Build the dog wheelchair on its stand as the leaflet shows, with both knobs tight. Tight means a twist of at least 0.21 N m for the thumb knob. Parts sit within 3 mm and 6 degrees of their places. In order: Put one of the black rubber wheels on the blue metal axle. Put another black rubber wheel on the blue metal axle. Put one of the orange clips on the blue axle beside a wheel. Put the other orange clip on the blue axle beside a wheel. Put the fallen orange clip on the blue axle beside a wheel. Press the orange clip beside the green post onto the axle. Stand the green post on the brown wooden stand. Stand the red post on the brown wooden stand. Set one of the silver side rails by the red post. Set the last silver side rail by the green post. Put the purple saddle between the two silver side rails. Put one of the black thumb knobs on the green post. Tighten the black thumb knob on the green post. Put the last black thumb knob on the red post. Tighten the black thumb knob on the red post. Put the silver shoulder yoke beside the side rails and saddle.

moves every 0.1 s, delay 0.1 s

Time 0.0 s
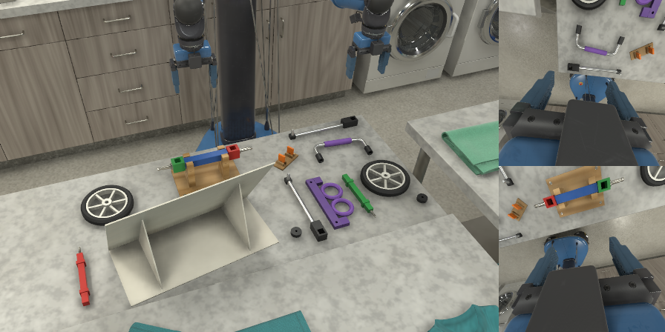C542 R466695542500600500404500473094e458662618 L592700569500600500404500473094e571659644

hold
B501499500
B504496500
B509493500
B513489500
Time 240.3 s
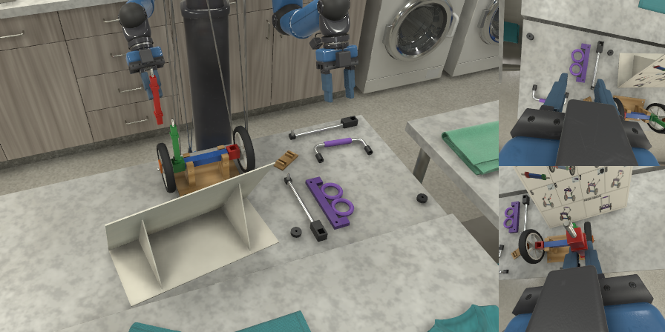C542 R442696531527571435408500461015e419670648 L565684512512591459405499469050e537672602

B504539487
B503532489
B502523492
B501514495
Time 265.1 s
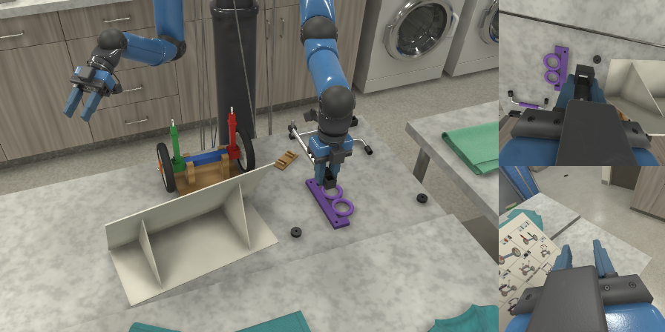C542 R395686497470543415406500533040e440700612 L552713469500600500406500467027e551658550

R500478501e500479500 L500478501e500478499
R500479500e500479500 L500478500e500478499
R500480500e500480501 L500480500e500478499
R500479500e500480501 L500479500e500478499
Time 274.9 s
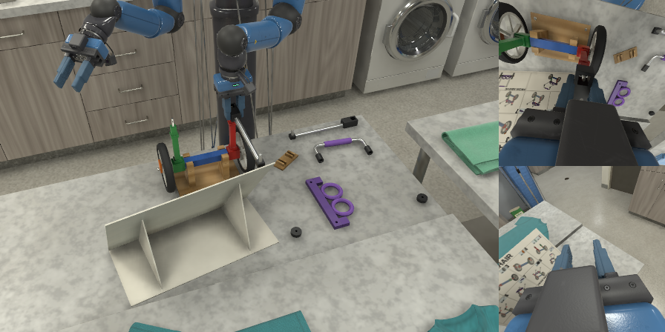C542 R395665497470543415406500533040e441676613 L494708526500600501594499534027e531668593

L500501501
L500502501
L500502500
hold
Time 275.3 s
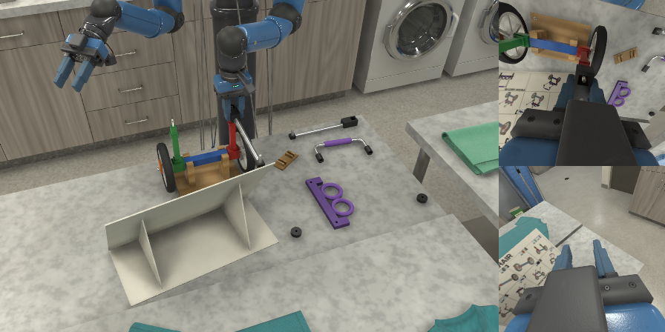C542 R395665497470543415406500533040e441676613 L494709526500600501594499534027e531668594

L500501500
L500502501
L500503501
L500503501
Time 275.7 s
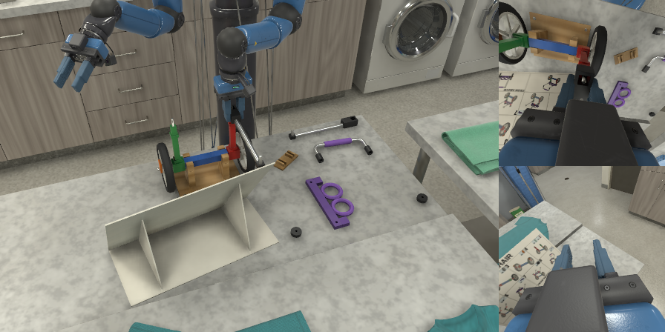C542 R395665497470543415406500533040e441676613 L494709526500600501594499534027e531668594

L500502501
L500502501
hold
hold
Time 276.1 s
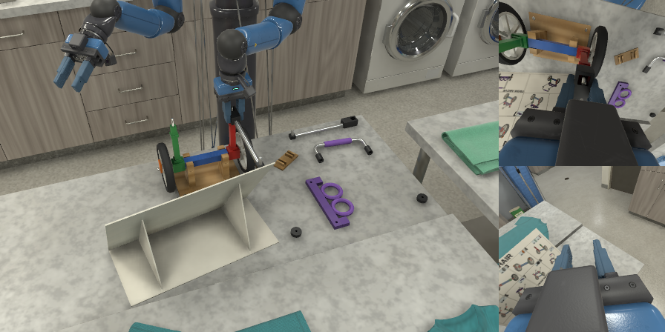C542 R395665497470543415406500533040e441676613 L494711526500600500594500534027e531668594

hold
L500500500
hold
L500501499
L500501500
L500501500
L500501500
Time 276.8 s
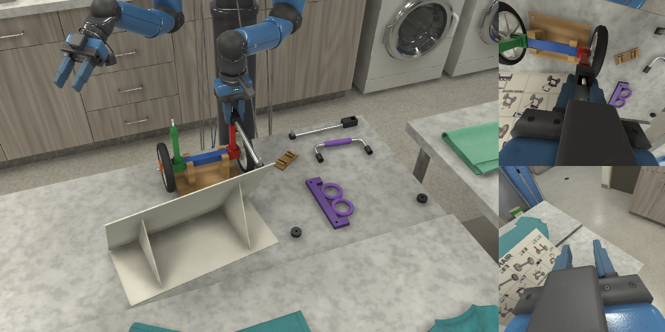C542 R395665497470543415406500533040e441676613 L494711526500600500594499534027e531668594

L501501500
L501502501
hold
L500502500501500500500
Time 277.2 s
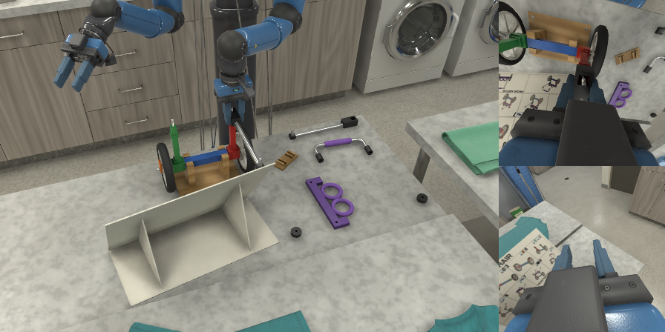C542 R395665497470543415406500533040e441676613 L494712526500600500594500533027e532668595

L500502500
L500499500500500500500
hold
hold
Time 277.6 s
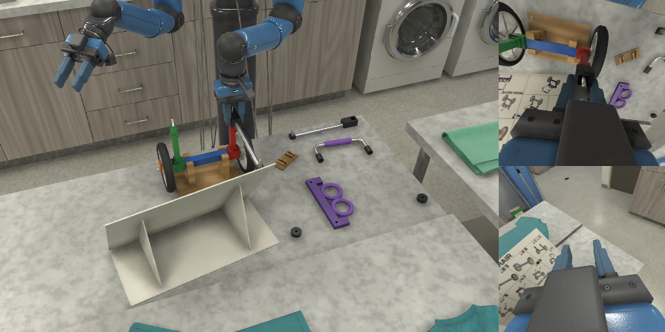C542 R395665497470543415406500533040e441676613 L494712526501600500594499533027e532668595

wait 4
L501500500
hold
L500501501
hold
L500501500
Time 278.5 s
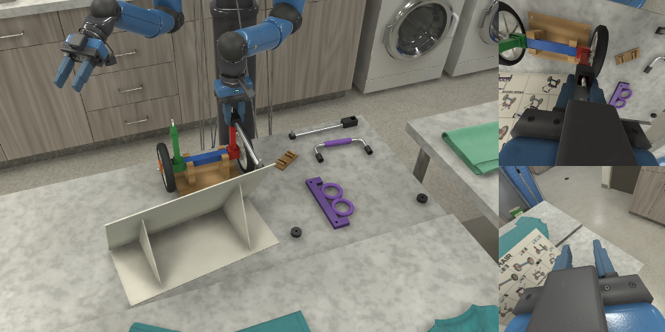C542 R395665497470543415406500533040e441676613 L494712526500600500594499533027e532668595

L501501500
hold
L501500500501500500500
L501501500
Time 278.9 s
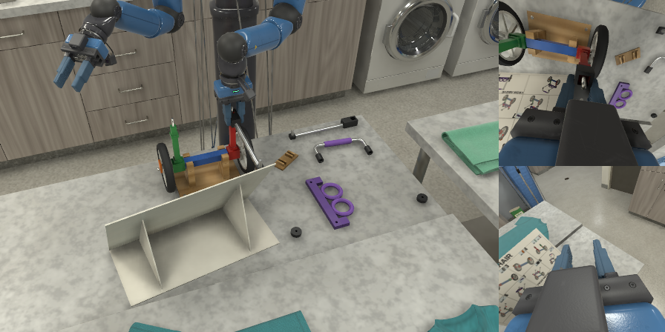C542 R395665497470543415406500533040e441676613 L494713526500600500594500533027e532668595

hold
L501501500
L500502500
hold
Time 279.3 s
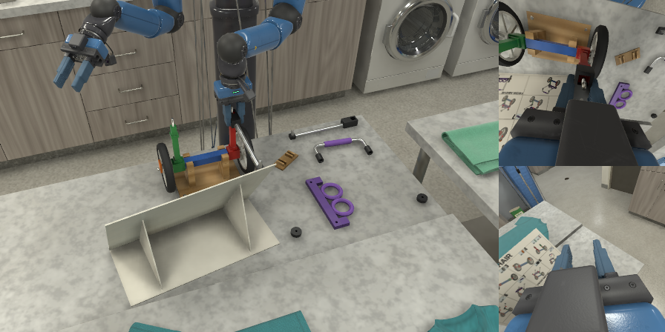C542 R395665497470543415406500533040e441676613 L494713526501600500594499533027e532668595

L500501500
L500501500
hold
L500501500
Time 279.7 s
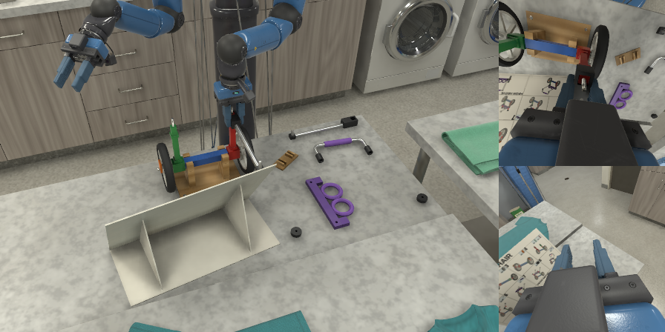C542 R395665497470543415406500533040e441676613 L494714526501600500594499533027e532668595

L500502500
hold
L500501500
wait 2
L501501500
L501502500
hold
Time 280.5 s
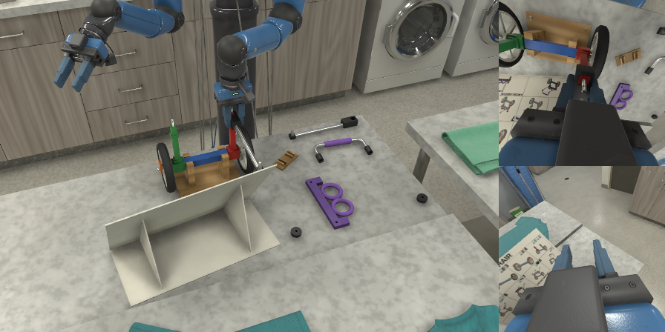C542 R395665497470543415406500533040e441676613 L494714526501600500594499533027e532668595

L500503500
hold
L500500500
hold
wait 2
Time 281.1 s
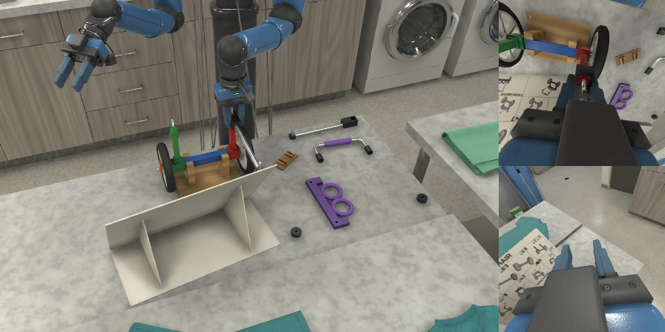C542 R395665497470543415406500533040e441676613 L494714526501600501594499533027e532668595

hold
hold
hold
hold
hold
hold
L500501500
hold
hold
L500502500
hold
L501503500
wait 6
L500502500
L500501501500500500517
hold
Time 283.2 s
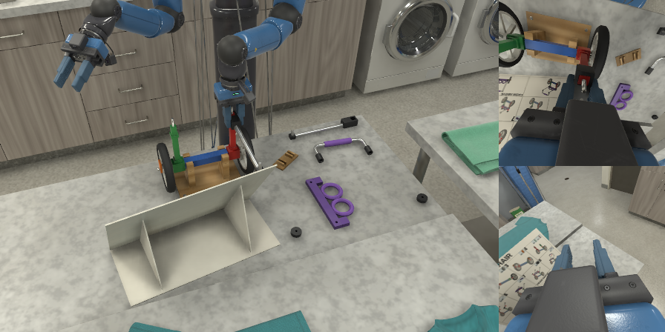C542 R395665497470543415406500533040e441676613 L494714526500600501594499533027e532668594

hold
hold
hold
hold
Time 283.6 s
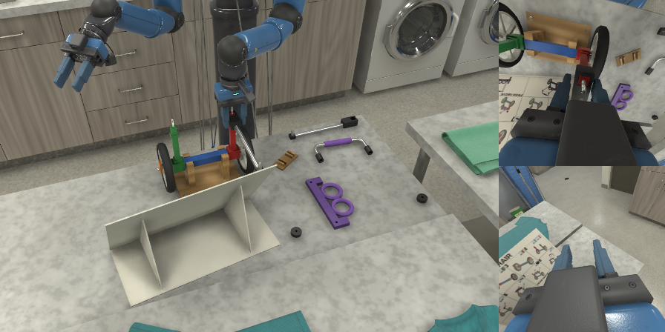C542 R395665497470543415406500533040e441676613 L494715526500600501594500533044e532668595

hold
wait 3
L501497499
L501495498
L501491497
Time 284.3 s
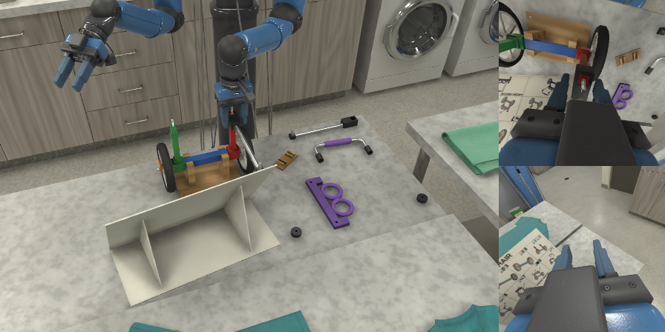C542 R395665497470543415406500533040e441676613 L494714526500600501594500533044e532668595

L501488497
L503486497
L506486497500499500500
L511488499500496500500
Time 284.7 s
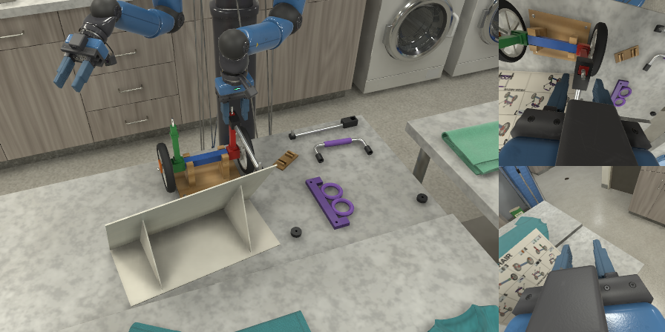C542 R395665497470543415406500533040e441676613 L495709524500600501594500534044e531668593

L517491502500494500500
L524497505501493500500
L530501507501491500500
L535506506501490500500
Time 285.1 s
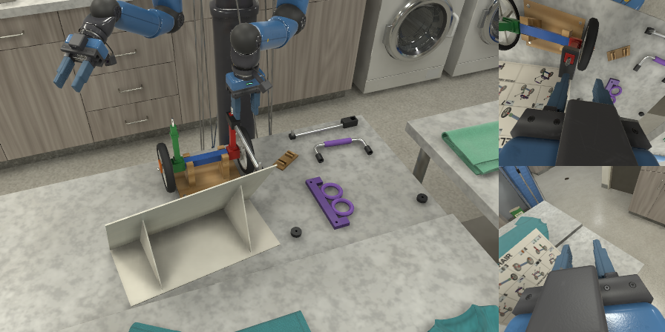C542 R395665497470543415406500533040e441676613 L504706525500600501590500543044e534669594

L538509504501490500500
L541512501502489501500
L542514500503489501500
L542515501503490501500
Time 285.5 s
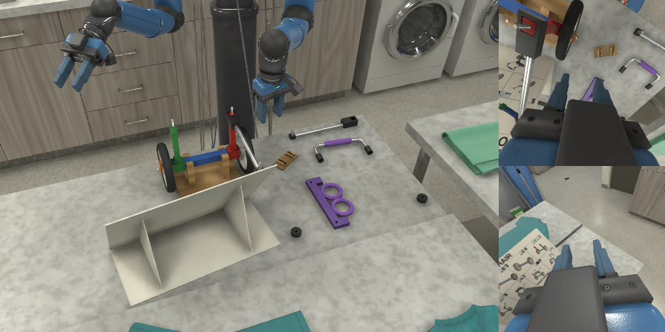C542 R395665497470543415406500533040e441676613 L521710527498600503582500557044e541671599

L540515503502490501500
L539515505502489501500
L539515508502489501500
L539515510502489501500
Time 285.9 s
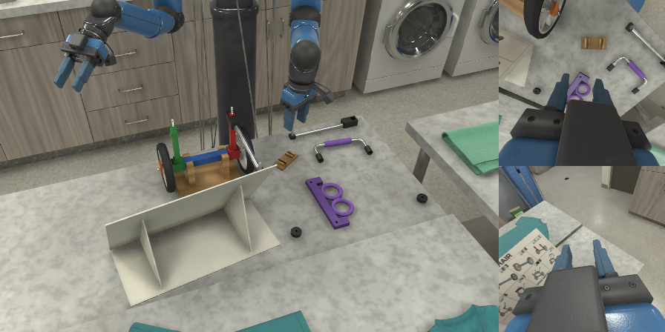C542 R395665497470543415406500533040e441676613 L539717528495600507572499570044e547673602

L539515512502489502500
L539514514502488502500
L538514515502488502500
L535515518501488502500
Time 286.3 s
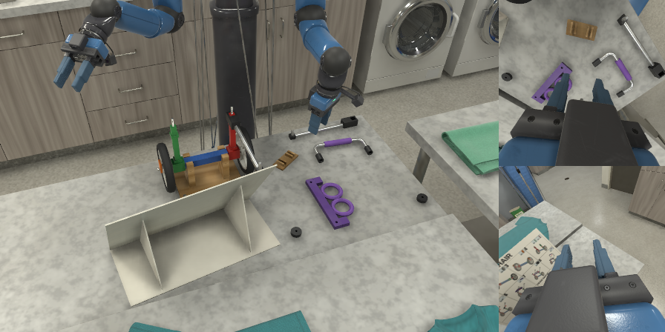C542 R395665497470543415406500533040e441676613 L557724534490599509558499581044e552674607

L533515520501488502500
L532515522502488502500
L532515523502487502500
L530515525501486503500
